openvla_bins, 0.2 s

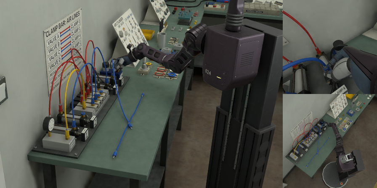R -156 -134 2114, -61 76 -22, -54 -20 82, 1, tips 11 28 105, 14 48 105, 5 37 54, -8 33 49, -17 32 45. Base. Camera 924, 3 -89 -45

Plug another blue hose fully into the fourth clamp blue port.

128 131 129 126 128 127 0 128 128 128 128 128 128 128 128 128 128 128 128 128 128 128 128 128 128
